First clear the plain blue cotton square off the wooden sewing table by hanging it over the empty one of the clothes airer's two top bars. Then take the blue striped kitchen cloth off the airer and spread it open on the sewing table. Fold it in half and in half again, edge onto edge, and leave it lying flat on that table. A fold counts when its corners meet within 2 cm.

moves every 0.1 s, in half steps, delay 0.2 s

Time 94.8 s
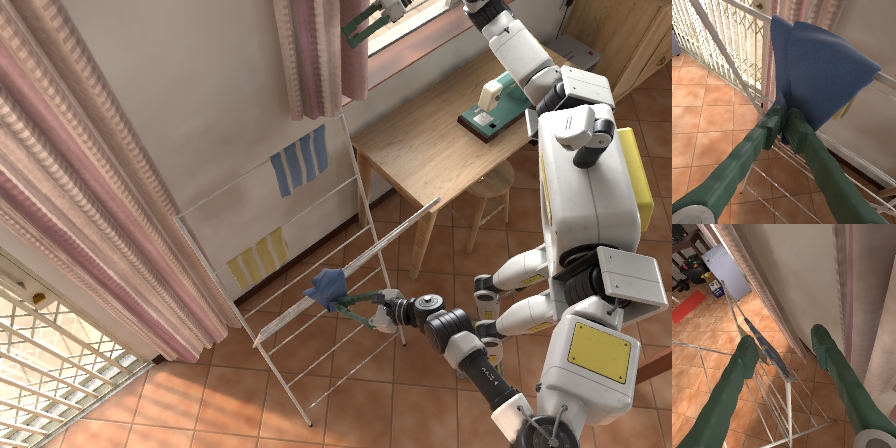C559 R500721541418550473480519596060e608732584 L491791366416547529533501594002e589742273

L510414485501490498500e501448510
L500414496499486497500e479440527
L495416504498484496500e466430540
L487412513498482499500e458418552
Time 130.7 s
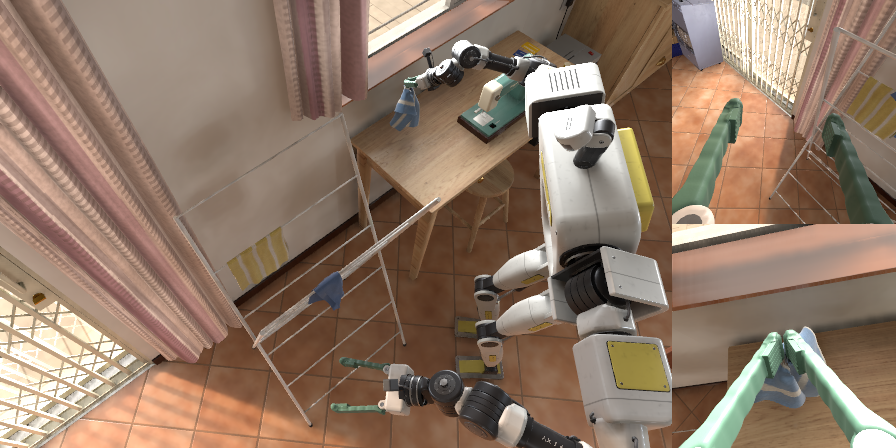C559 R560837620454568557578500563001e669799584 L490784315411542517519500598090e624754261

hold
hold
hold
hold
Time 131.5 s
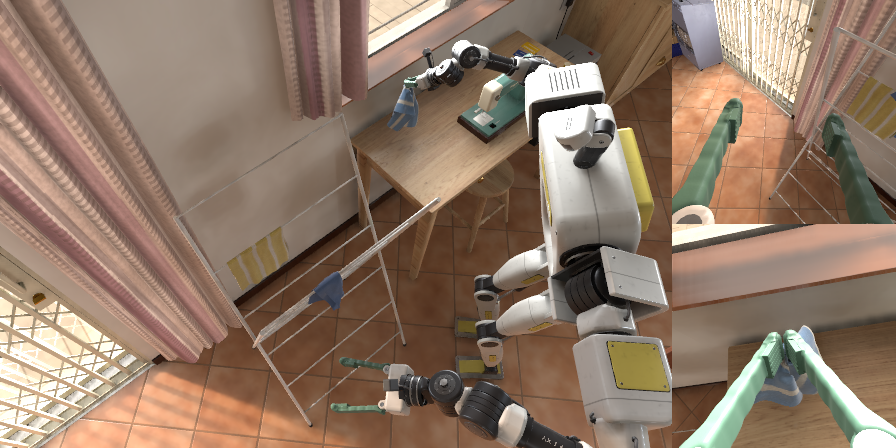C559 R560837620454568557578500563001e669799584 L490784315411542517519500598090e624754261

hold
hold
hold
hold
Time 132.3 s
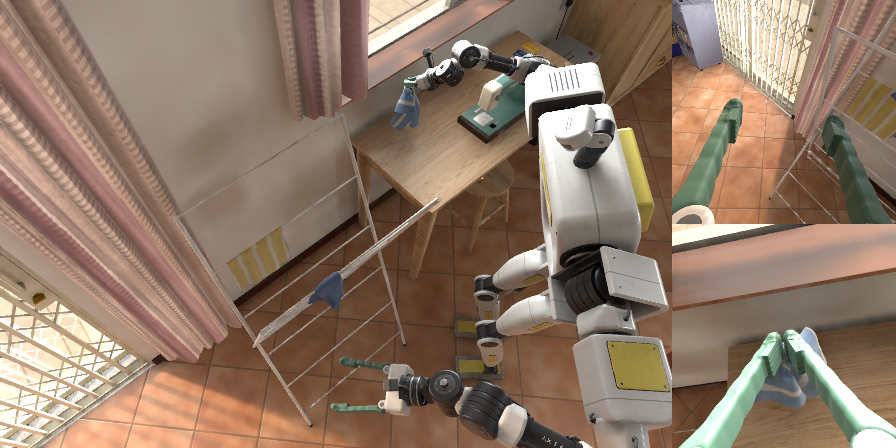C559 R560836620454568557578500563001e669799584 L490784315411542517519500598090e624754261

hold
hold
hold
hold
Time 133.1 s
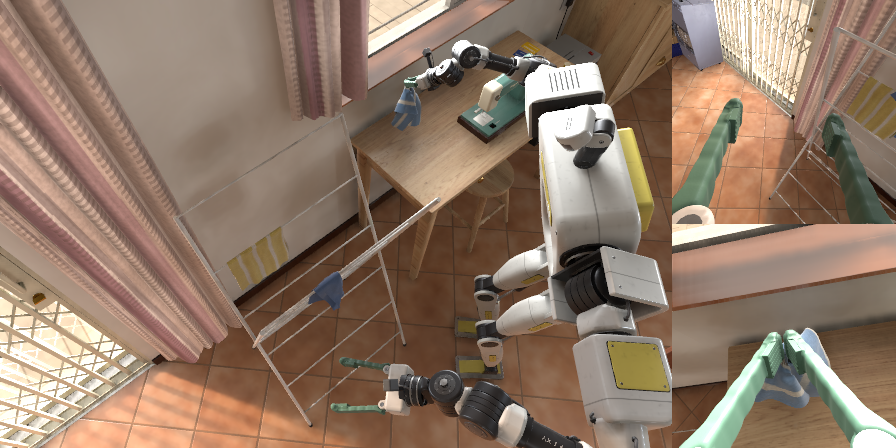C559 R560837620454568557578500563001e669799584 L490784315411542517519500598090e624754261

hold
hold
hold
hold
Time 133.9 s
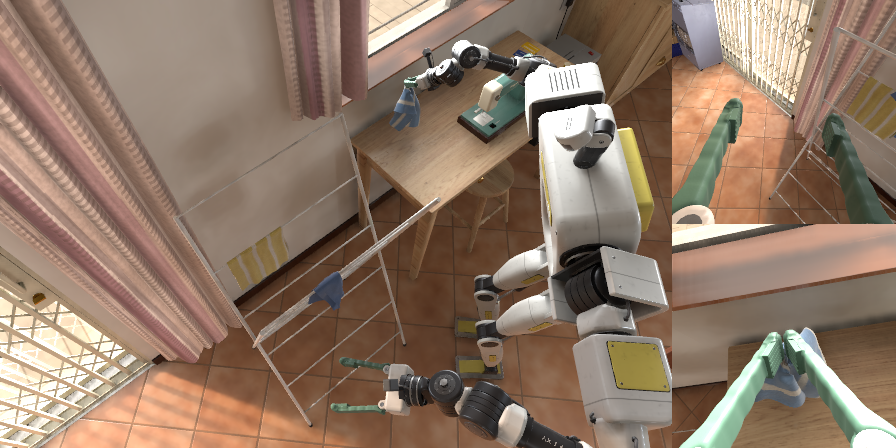C559 R560837620454568557578500563001e669799584 L490784315411542517519500598090e624754261

hold
hold
hold
hold
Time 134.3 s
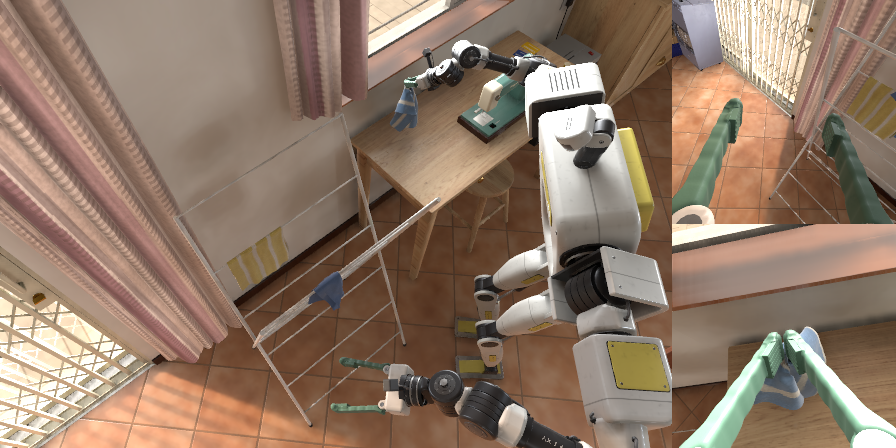C559 R560836620454568557578500563001e669799584 L490784315411542517519500598090e624754261

hold
hold
hold
hold
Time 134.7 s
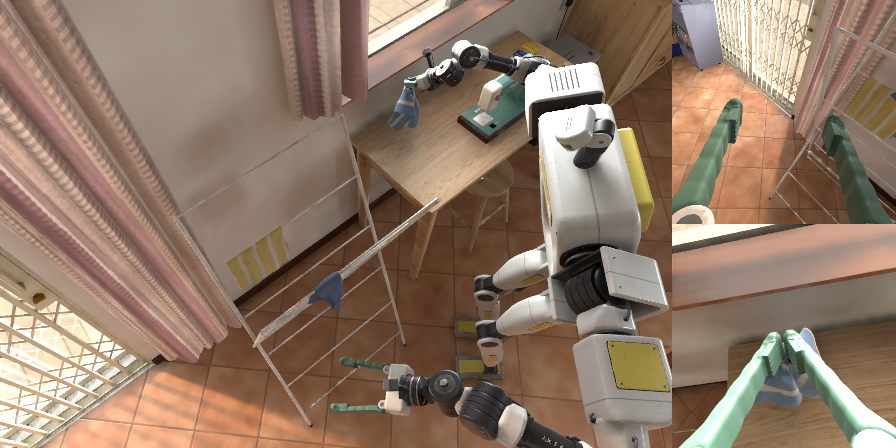C559 R560836620454568557578500563001e669799584 L490784315411542517519500598090e624754261

hold
hold
hold
hold
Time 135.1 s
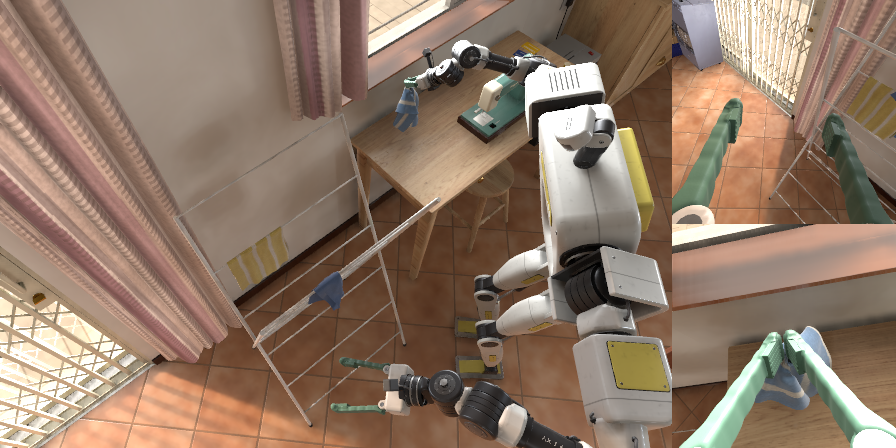C559 R560837620454568557578500563001e669799584 L490784315411542517519500598090e624754261

hold
hold
hold
R493512519
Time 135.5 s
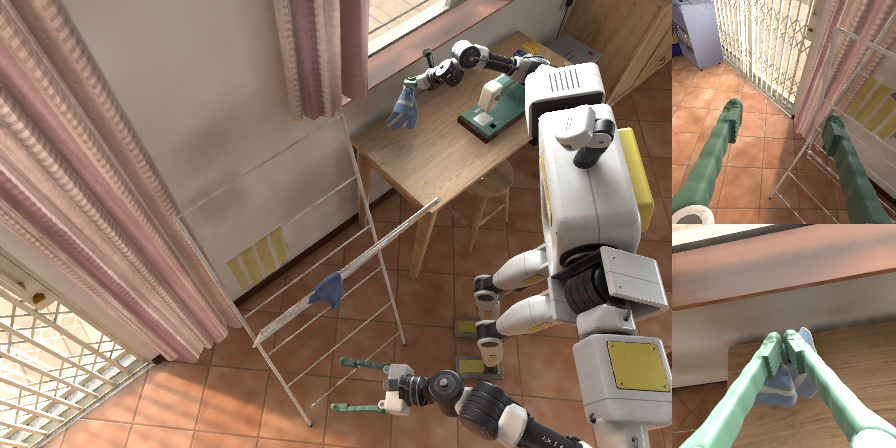C559 R560836620454568557578500563001e669799584 L490784315411542517519500598090e624754261

R483524539
R476532549
R479536548e503494502
R490550531e510496499
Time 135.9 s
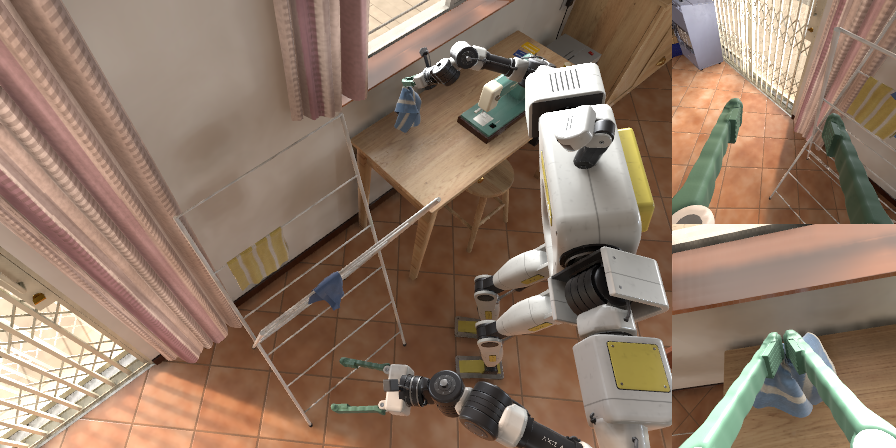C559 R557841626455568557578500562001e668799584 L490784315411542517519500598090e624754261

R503562511
R517568487
R526566469500500500500
R533566459497500498500
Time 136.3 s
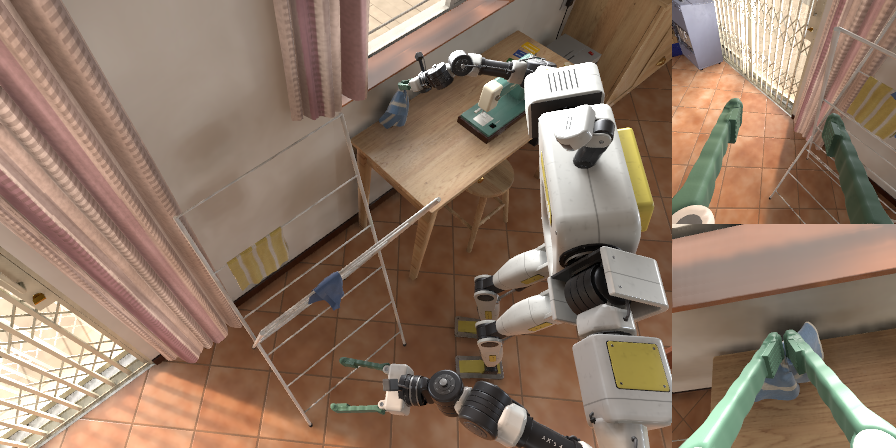C559 R557854630454568557578500562001e671800583 L490784315411542517519500598090e624754261

R535566456495498497500e530508486
R537566452494498494500e529506488
R539564449493500493500e526512485
R542564448490500494500e523514482
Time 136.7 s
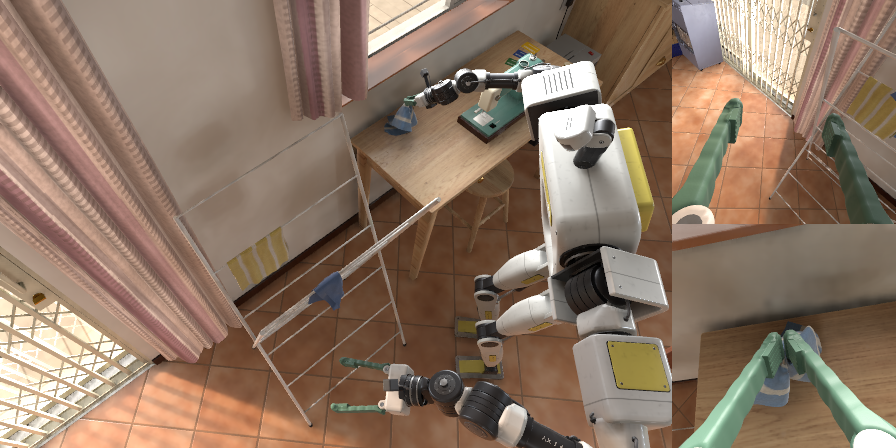C559 R563866622456571555578500563001e677803580 L490784315411542517519500598090e624754261

R542564448490500494500
R542562448490500494500
R543564447491500492500
R542562448491500492500
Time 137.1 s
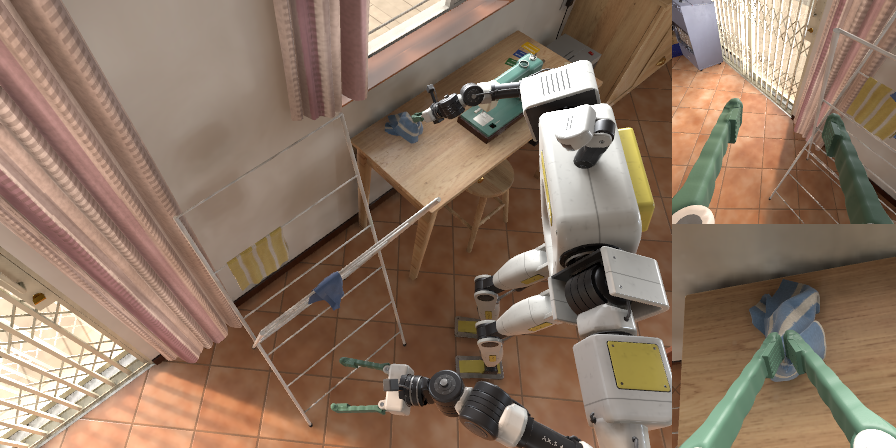C559 R573882609460577549578500563001e684806575 L490784315411542517519500598090e624754261

R542564448491500492500e517510485
R542562448491500492500e516508486
R540558452493500493500
R532548461493500496500
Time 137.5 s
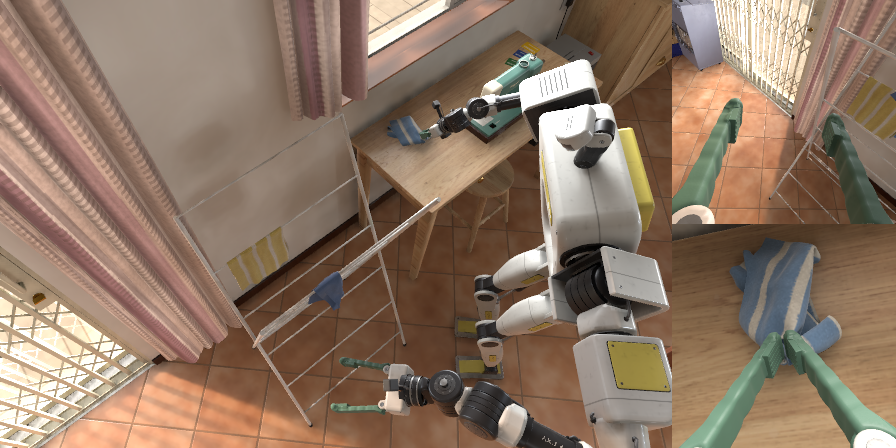C559 R583896597465582544578500563001e687809571 L490784315411542517519500598090e624753261

R523534472495500497500
R511516486497500498500
hold
R500500500
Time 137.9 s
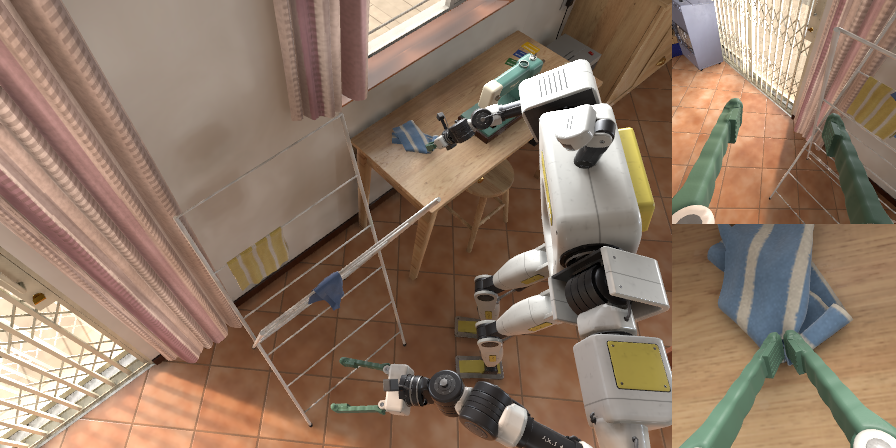C559 R588903591467585541578500563001e689811569 L490784315411542517519500598090e624753261

hold
hold
R500500500500500500516
hold
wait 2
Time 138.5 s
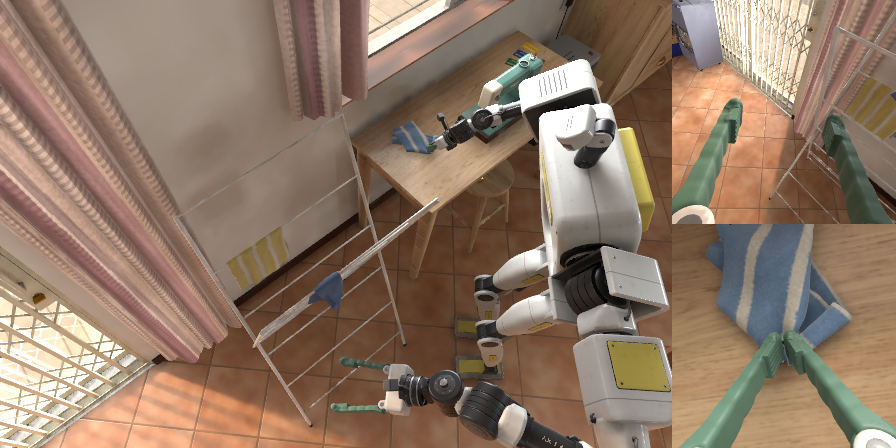C559 R588903591467585541578500563004e690811569 L490784315411542517519500598090e624753261

R499498502500500500515
hold
hold
hold
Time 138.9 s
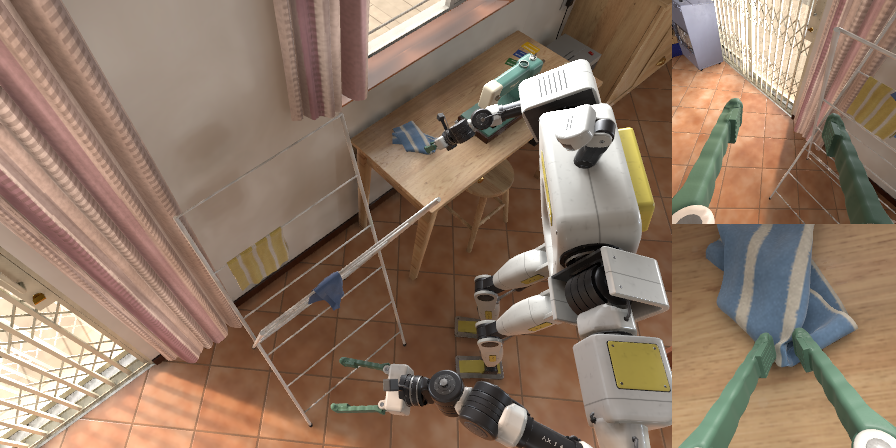C559 R588903591467585541578500563031e690811569 L490784315411542517519500598090e624753261

R500494500
R496472502
R491452506e497488512
R478444517498502499500e476490520
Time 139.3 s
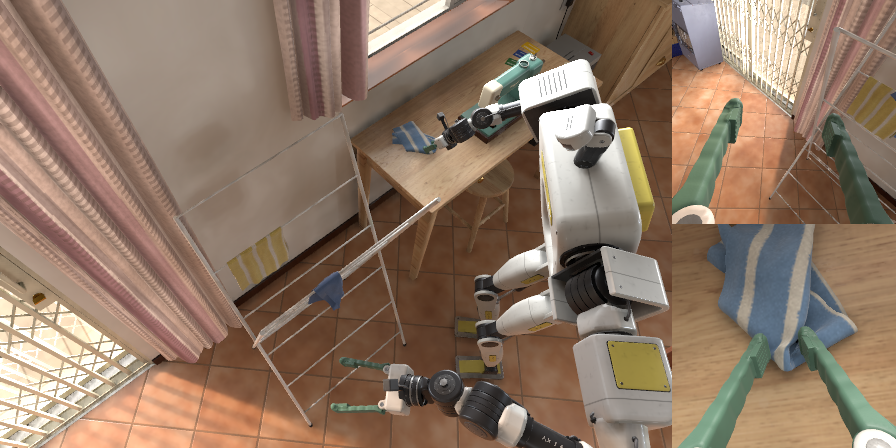C559 R587900591467585541578500563032e690810569 L490784315411542517519500598090e624753261

R465448530495506497500e453508515
R453468544492512495500e427530506
R447494554489514491500e405536504
R441506557488514490500e393532506
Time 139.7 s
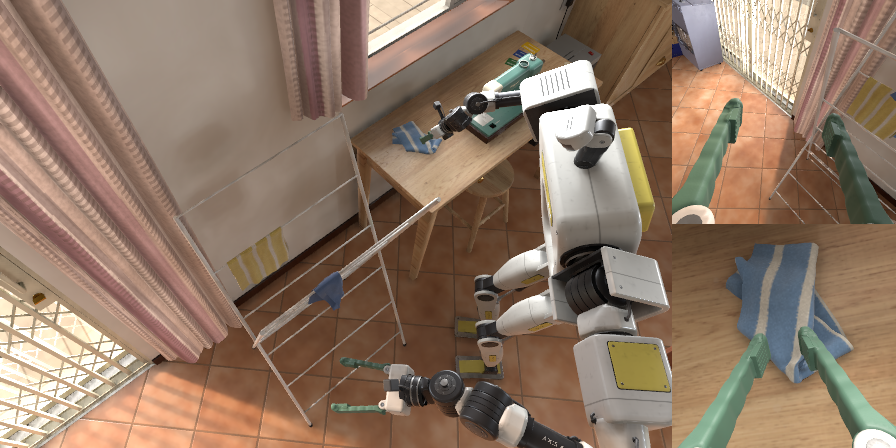C559 R580890597470587540581501559032e681812572 L490784315411542517519500598090e624754261

R439508556486516491500e390522506
R443512554486516491500
R443508554488516493500
R443508554490514494500
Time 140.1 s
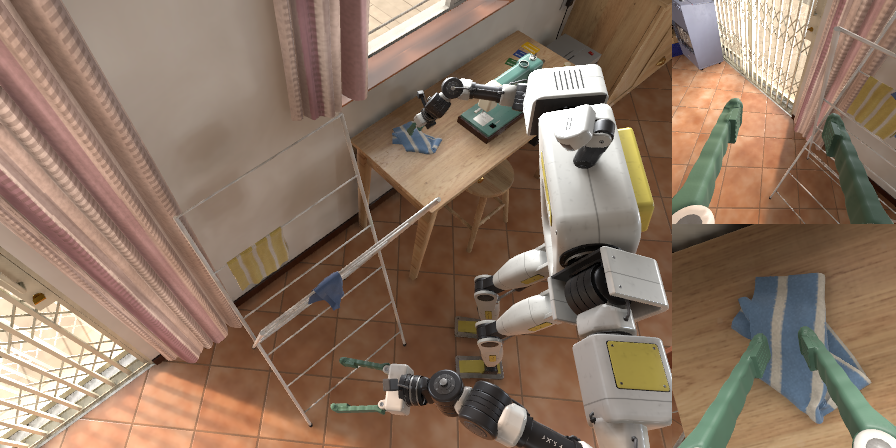C559 R568892610480592534587501550032e658816573 L490784315411542517519500598090e624754261

R451508547492512495500e409496495
R463506536493510496500
R478502519497506498500
hold
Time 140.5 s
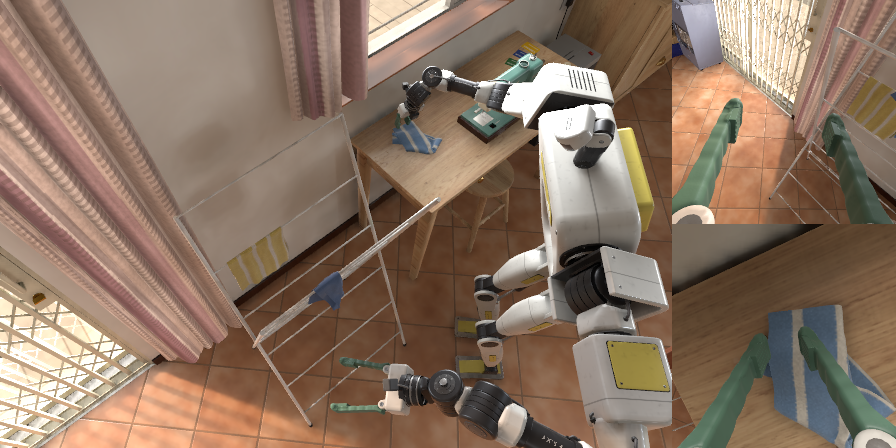C559 R557894620487595528591501541032e638815573 L490784315411542517519500598090e624754261

hold
hold
R495522511497500498500
R491544522493500496500
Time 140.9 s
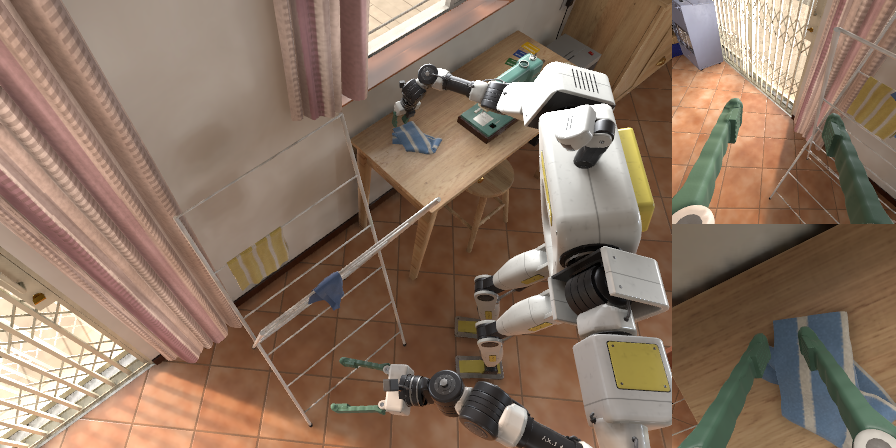C559 R556894621487595528591500541032e637815573 L490784315411542517519500598090e624754261

R490548520493500496500
R493542515
R496538507
R499534502499500502500
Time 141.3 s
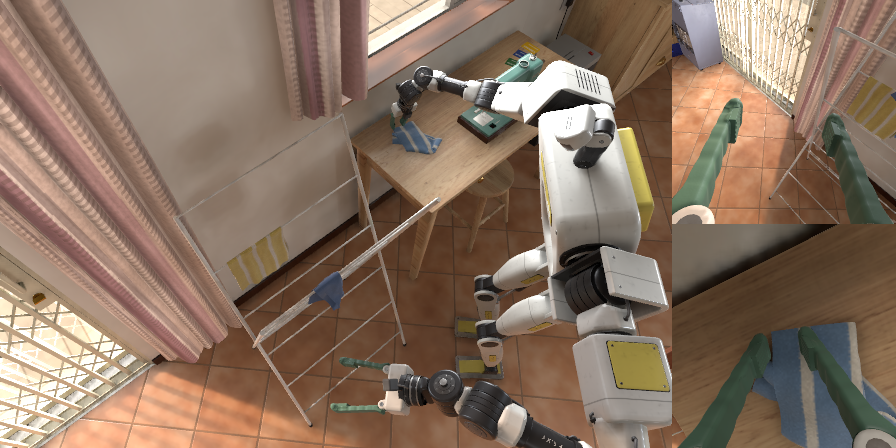C559 R555902624490597524591500540032e631813573 L490784315411542517519500598090e624754261

R500520500
hold
hold
hold
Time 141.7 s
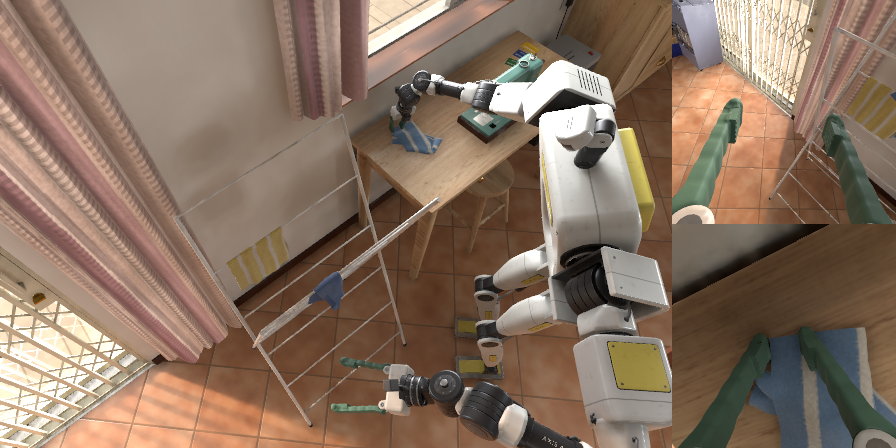C559 R554907625490597523592500540032e628813571 L490784315411542517519500598090e624754261

R500508500500500500490
R500512500500500500490
R501512498500500500490
R499510497499500502490
R499510497499500502490
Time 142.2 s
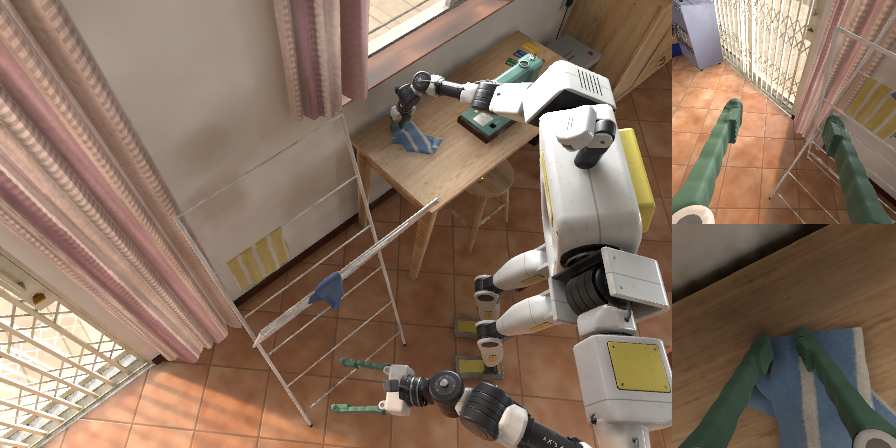C559 R555907625490597524592499540023e627813571 L491784314411542517519500598090e624754261

R498508499499500502492
R498508499500500500494
hold
hold
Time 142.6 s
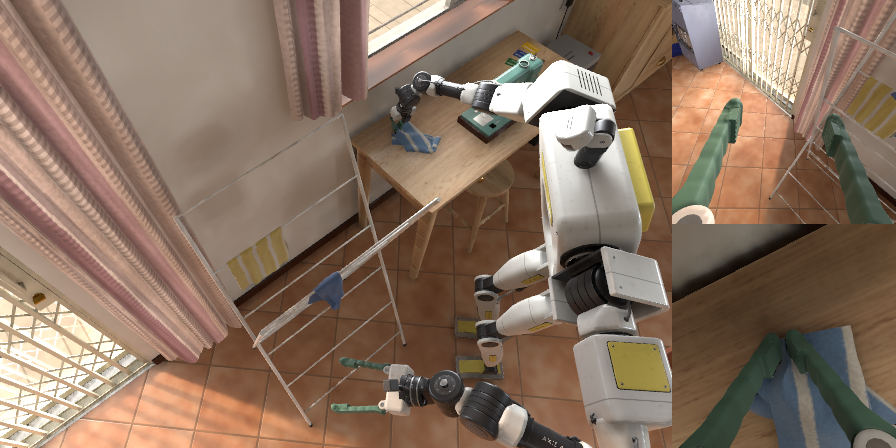C559 R555908625490597524592499540005e627814571 L490784315411542517519500598090e624754261

hold
R504488500
R511470505
R517458511499500502495
R523458512
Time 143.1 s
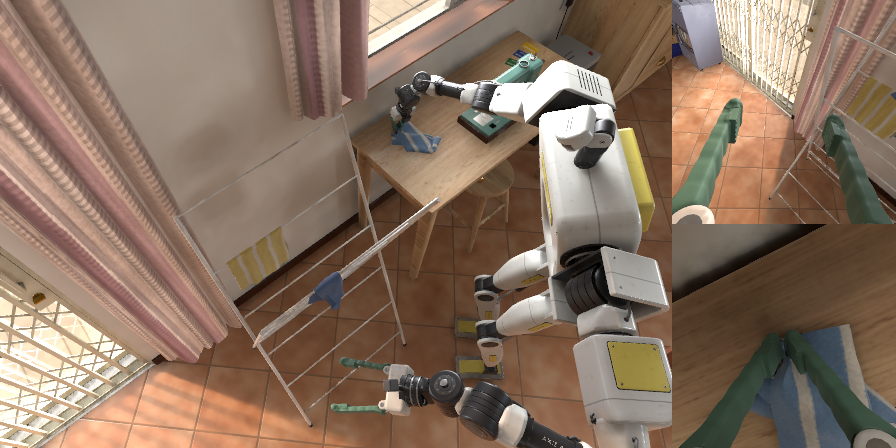C559 R555906625490597524592499540004e630813572 L490784315411542517519500598090e624754261

R533464519
R542470527
R553478533
R559486537
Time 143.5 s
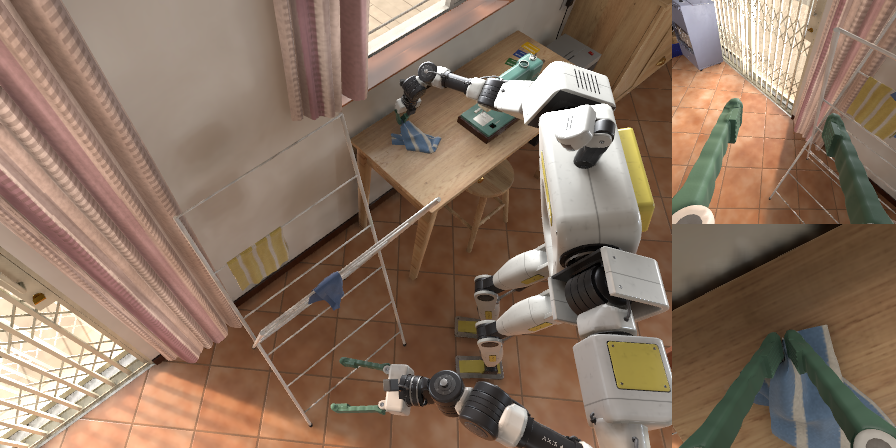C559 R560898628489597524592500540003e634812575 L490784315411542517519500598090e624754261

R562496537
R559504534
R555512532
R551520527
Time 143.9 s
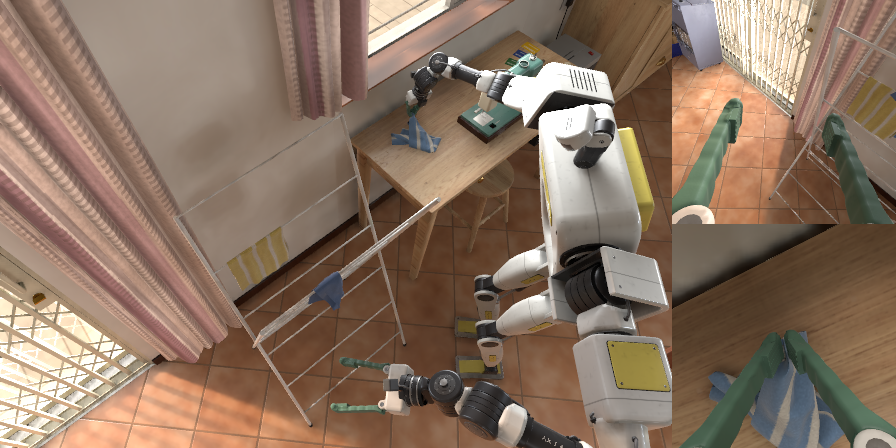C559 R574895636489597523592500540003e645808579 L490784315411542517519500598090e624754261

R550526526
R548528525
R541528521
R534524517
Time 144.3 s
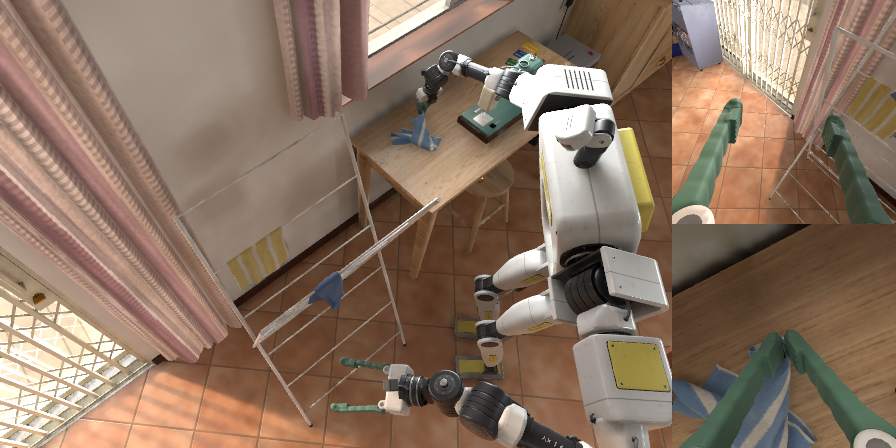C559 R585900642490597523592500540003e651807581 L490784315411542517519500598090e624754261

R520514510
hold
R500500500
hold
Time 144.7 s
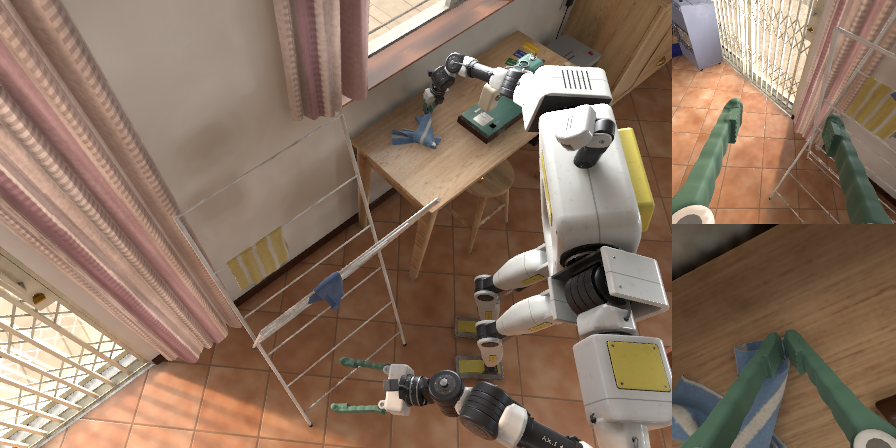C559 R591904645489597523592500540003e653807581 L490784315411542517519500598090e624754261

hold
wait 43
R500476488
R502452478
R505436473
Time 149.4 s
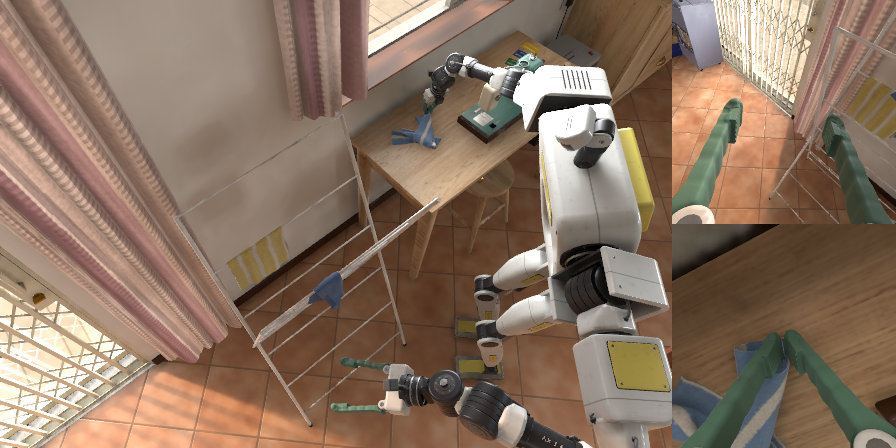C559 R591902644489597523592500540003e655807581 L490784315411542517519500598090e624754261

R505428465501500503500
R507424459502504508500
R510428454502508515500
R515438453505512522500
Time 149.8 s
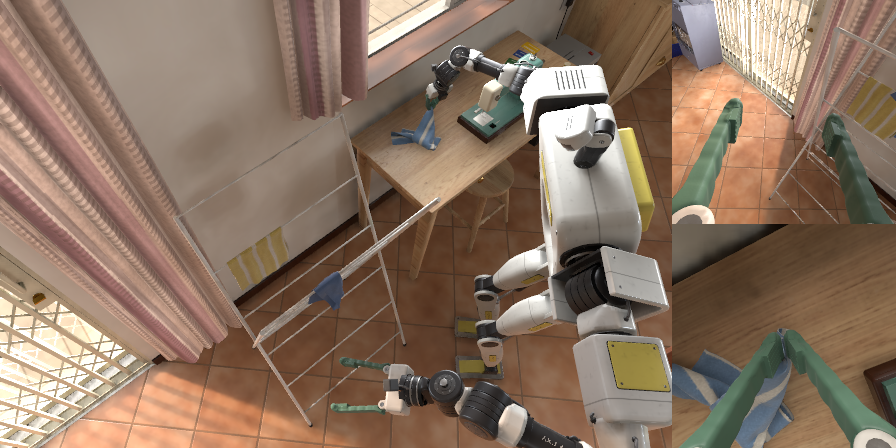C559 R592889638487596525592502540003e662805581 L490784315411542517519500598090e624754261

R518446452509516527500
R520452453510516530500
R520458456509516531500
R525464452507518530500
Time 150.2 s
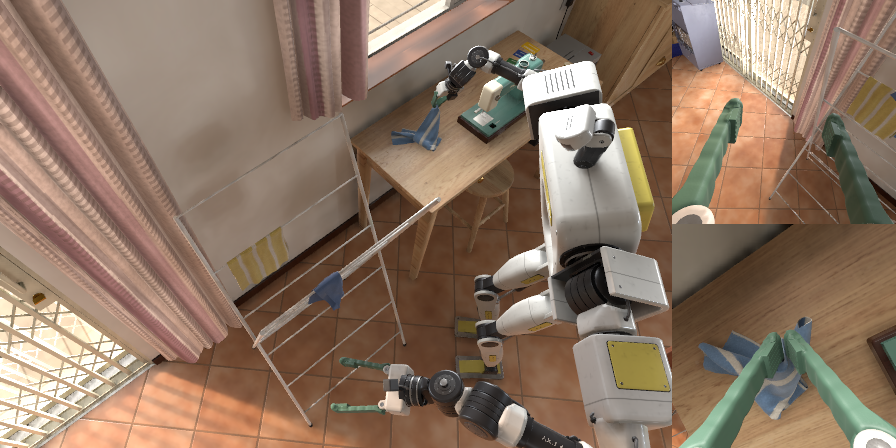C559 R595874627472590533594518530003e683811571 L490784315411542517519500598090e624754261

R532468445504520531500e581540405
R548478435499522528500
R561488430490522524500
R569504428480520516500
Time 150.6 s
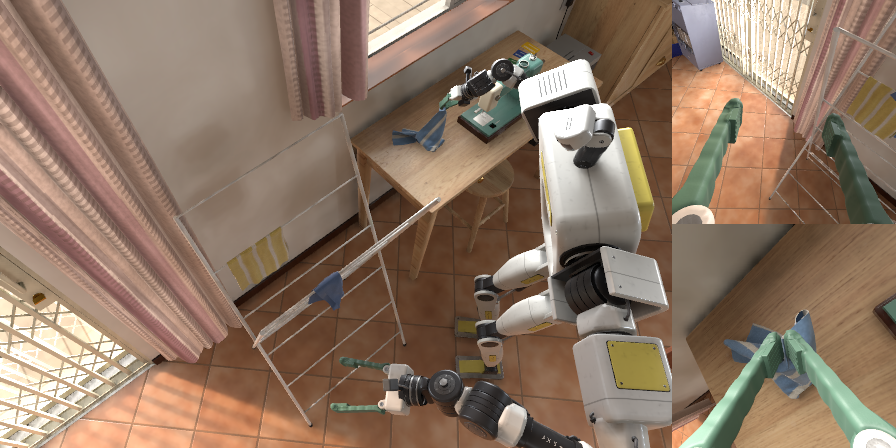C559 R603868615459582541591537517003e700819552 L490784315411542517519500598090e624754261

R571520429475516510500
R574530431469514504500
R576534432467512500500e565452479
R575534434467512500500e564444484
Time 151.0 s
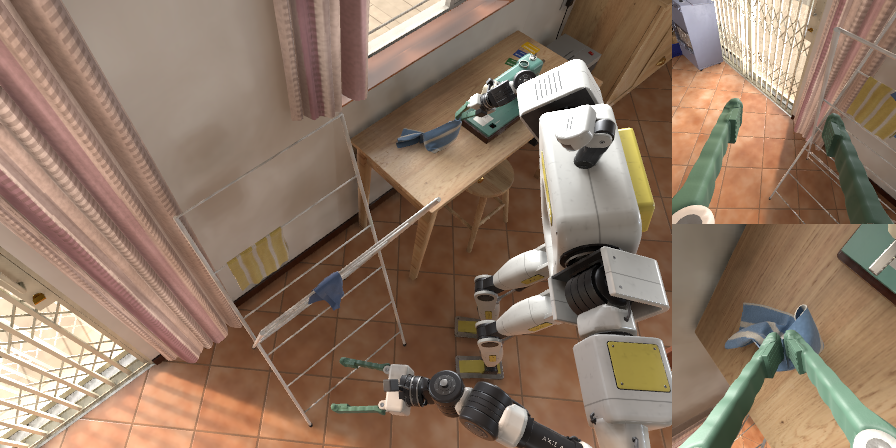C559 R618871599457584532589546498003e713819537 L490784315411542517519500598090e624754261

R575534434467512500500e560444479
R573530437468512501500e554444477
R567528443471510501500
R550522454477506500500
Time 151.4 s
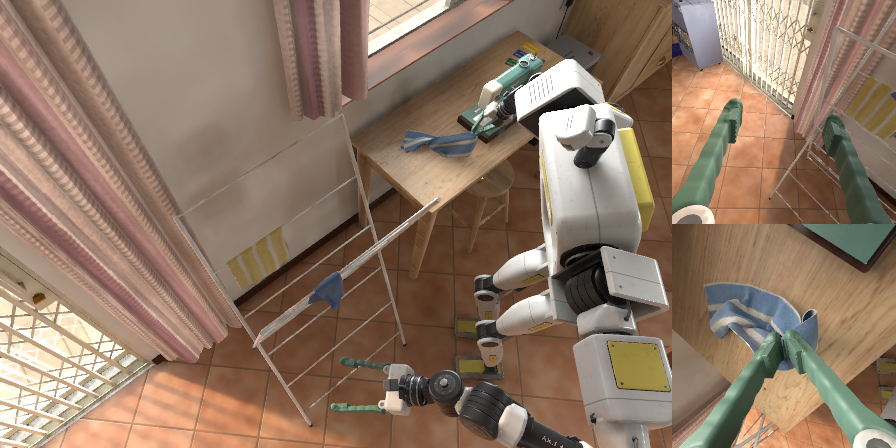C559 R634878585458590515587544479002e726807532 L490784315411541517519500598090e624753261

R534514469484504499500
R516508486
R505504496497502501500
hold
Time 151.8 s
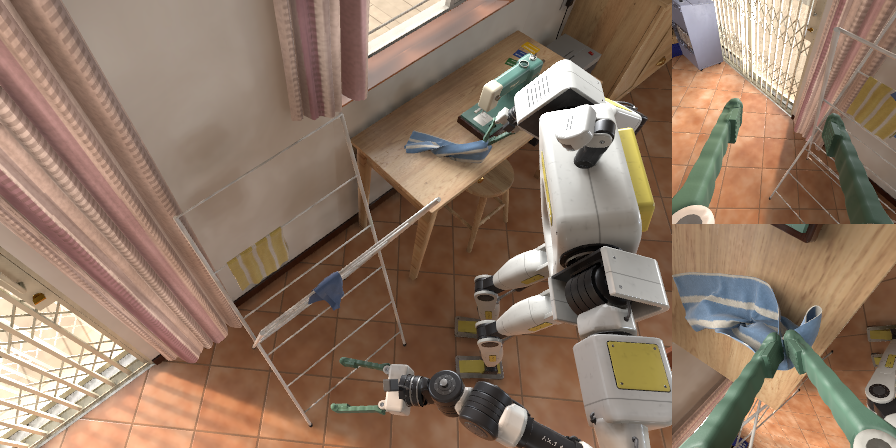C559 R642881578459591506586541471002e730804529 L490784315411542517519500598090e624753261

hold
hold
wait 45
R486506482
R468512461
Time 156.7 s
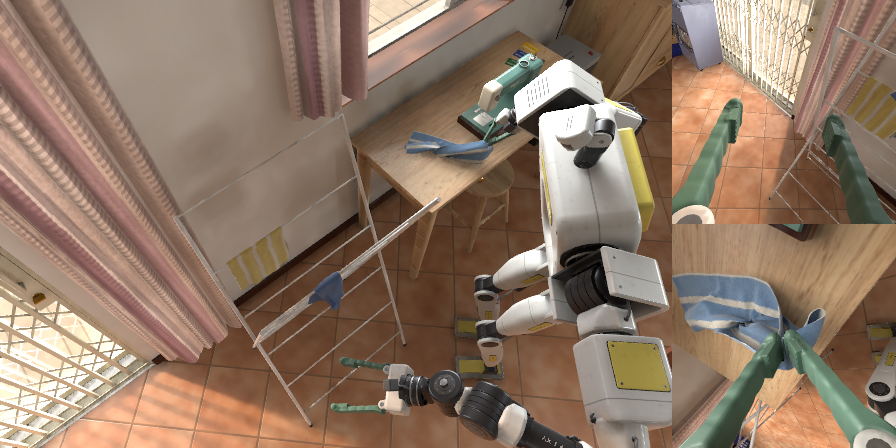C559 R642881578458591506586541470002e730804528 L490784315411542517519500598090e624753261

R455518448
R448524439498498499500
R447530438497496501500
R447536441494496501500
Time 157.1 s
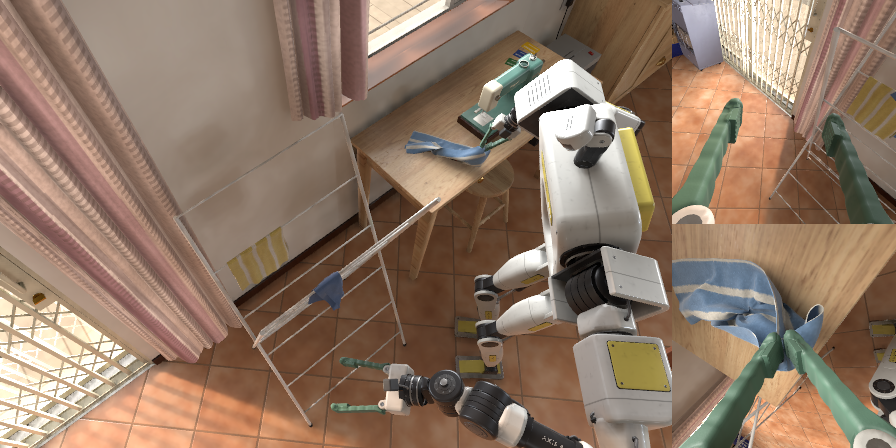C559 R635884569459591506586541470002e727810525 L490784315411542517519500598090e624753261

R448540444492494502500
R450544445490492501500
R447544445490490501500
R446538447492490502500
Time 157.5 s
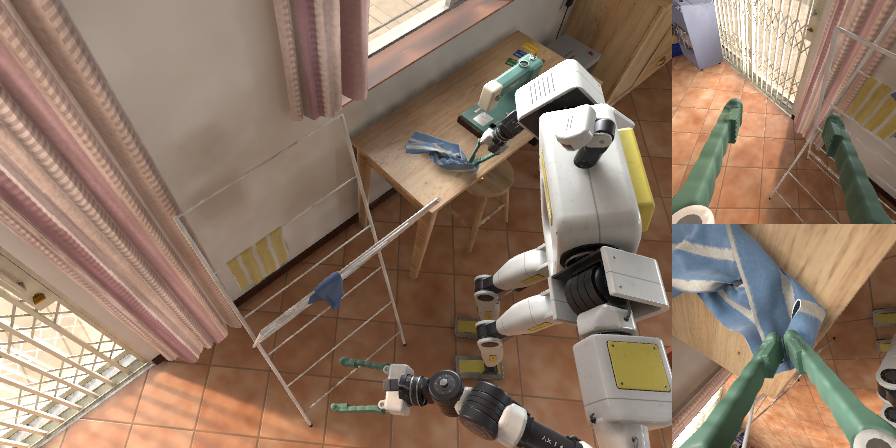C559 R623893556458591500587540472002e720819523 L490784315411542517519500598090e624753261

R446530450494488501500
R449522454496488502500
R447514457497488505500
R446510459499488506500
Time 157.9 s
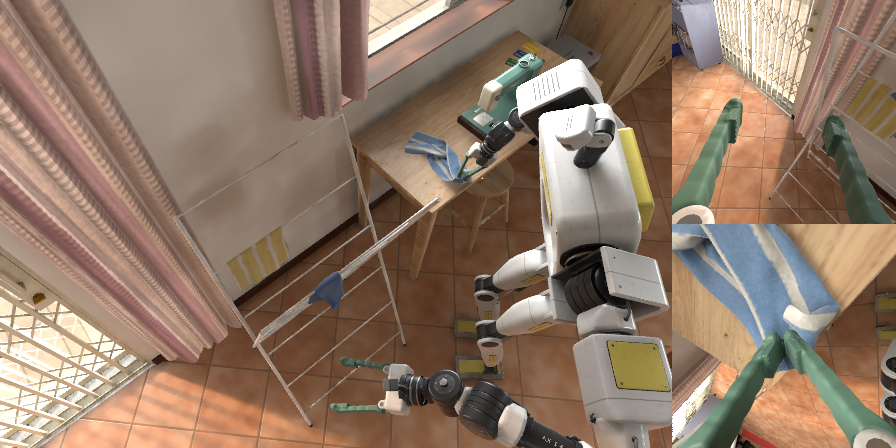C559 R611900545457590492589540477002e711826523 L490784315411542517519500598090e624753261

R444508458499488506500e461530490
R446508459499488506500
R451506465500490504500
R460504473500492504500
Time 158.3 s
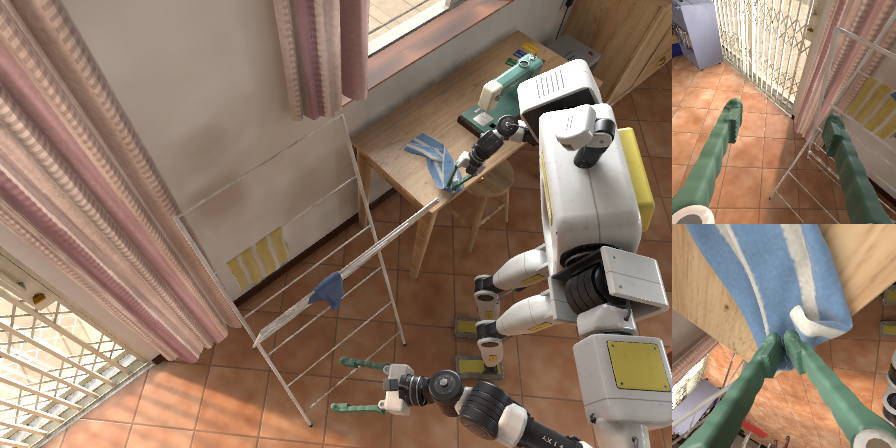C559 R599903535455588486589543484002e703833521 L490784315411542517519500598090e624754261

R479502484
R494500494499498502500
hold
hold
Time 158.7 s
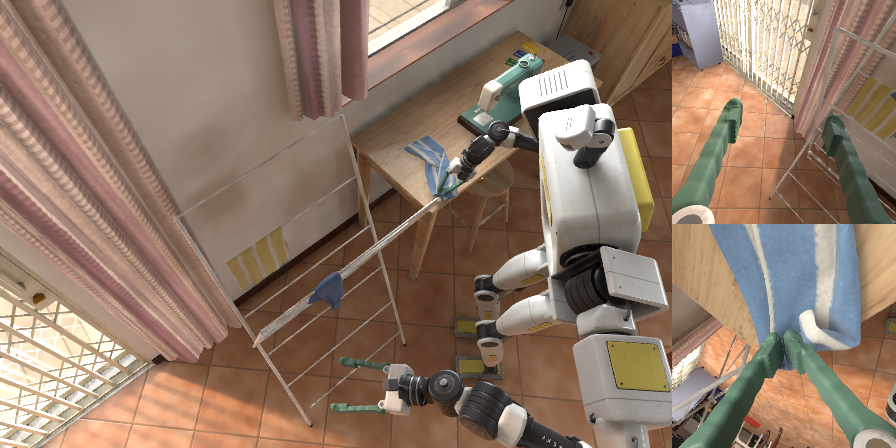C559 R592904531453587484588545489002e699835521 L490784315411542517519500598090e624754261

R500500500
hold
hold
hold
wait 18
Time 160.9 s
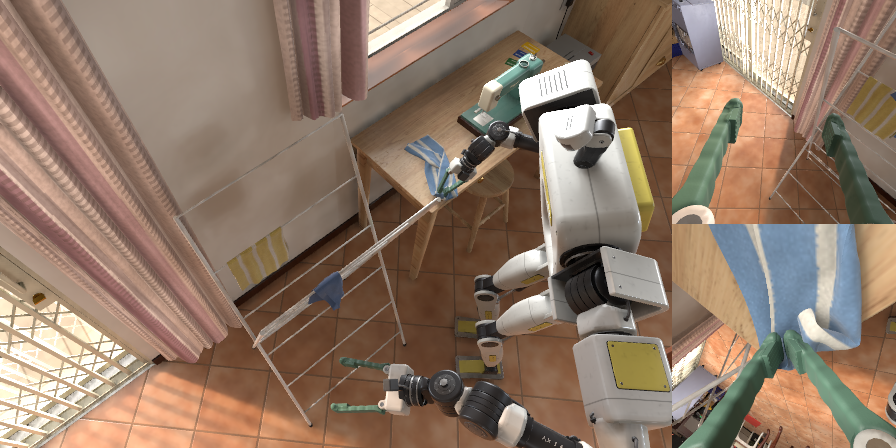C559 R593904530453587483588546489002e700835521 L490784315411542517519500598090e624754261

hold
hold
hold
hold
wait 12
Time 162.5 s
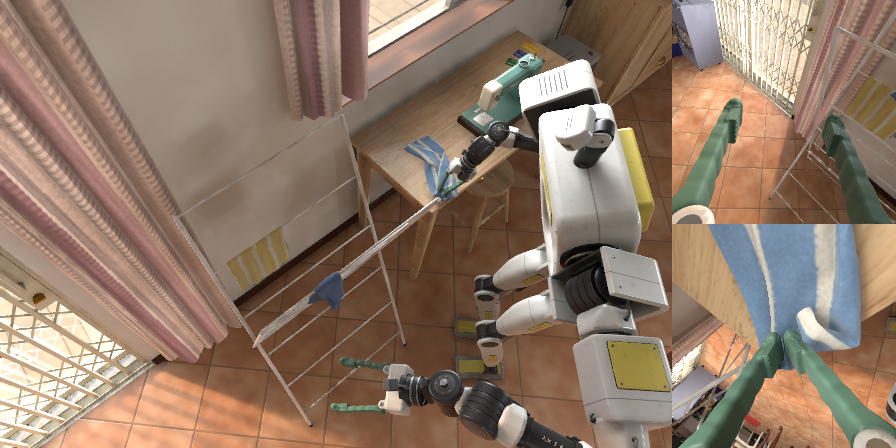C559 R592904530453587483588546489002e700835521 L490784315411542517519500598090e624754261

hold
hold
hold
hold
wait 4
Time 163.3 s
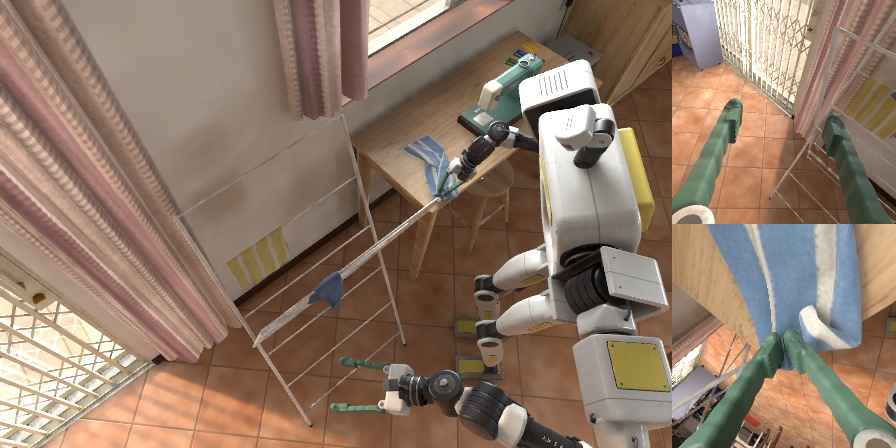C559 R592904530453587483588546489002e700835521 L490784315411542517519500598090e624754261

hold
hold
hold
hold
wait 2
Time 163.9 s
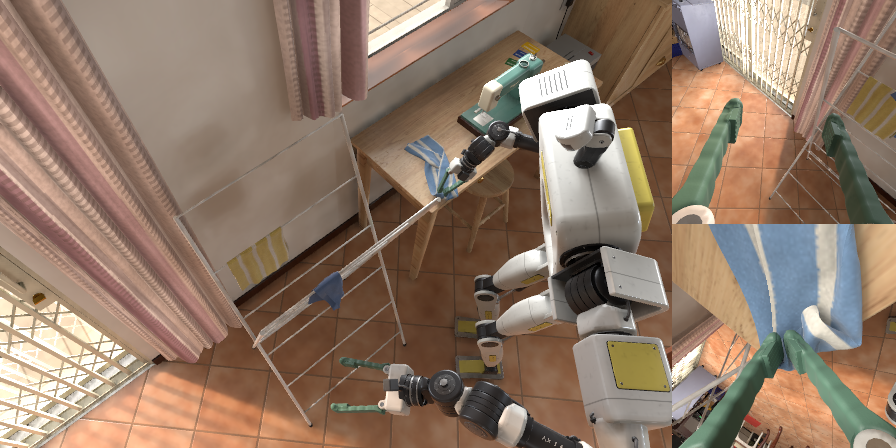C559 R592904530453587483588546489002e700835521 L490784315411542517519500598090e624754261

hold
hold
hold
hold
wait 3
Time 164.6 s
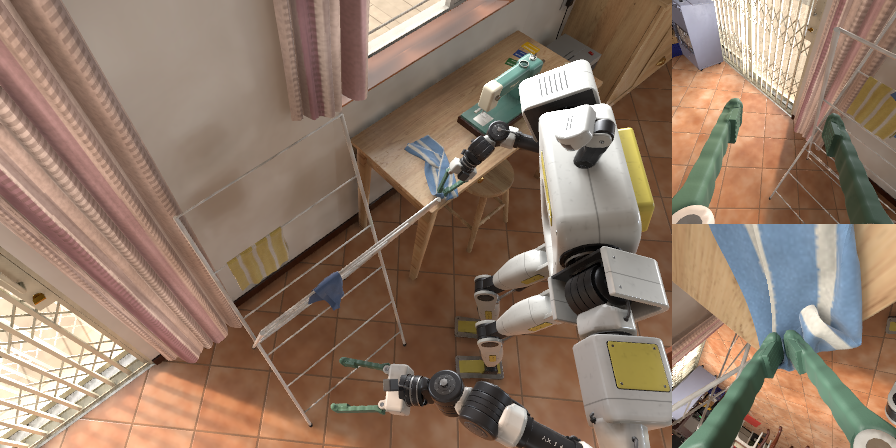C559 R592904530453587483588546489002e700835521 L490784315411542517519500598090e624754261

hold
hold
hold
hold
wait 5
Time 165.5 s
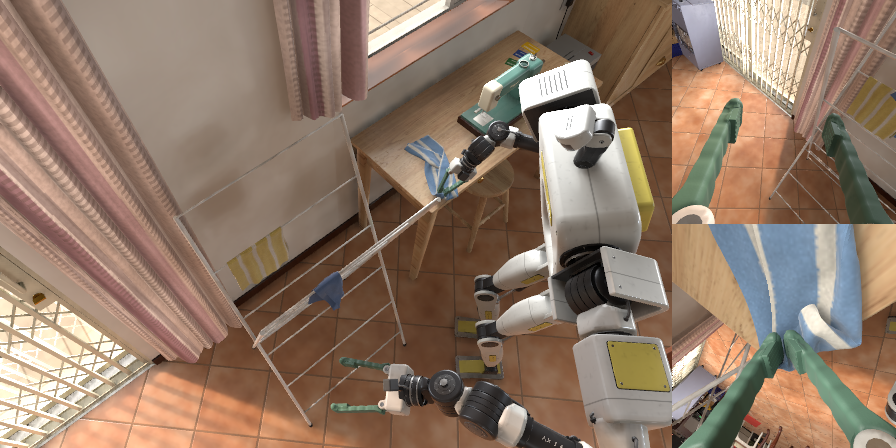C559 R593904530453587483588546489002e699835521 L490784315411542517519500598090e624754261

hold
hold
hold
hold
hold
